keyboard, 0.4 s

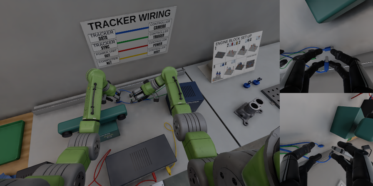R -31 700 447, -72 68 -14, -54 -68 -50, 59, tips 18 -38 147, 18 38 147, -18 21 147, -18 -21 147. L -160 729 472, 19 97 16, -97 17 17, 19, tips 18 18 147, 18 -18 146, -18 -11 145, -18 13 145. Base. Head -6 55. Camera 1669, 0 82 57, 100 0 0

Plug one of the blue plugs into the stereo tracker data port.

L> d2 r4 w8 k4 q31 l10
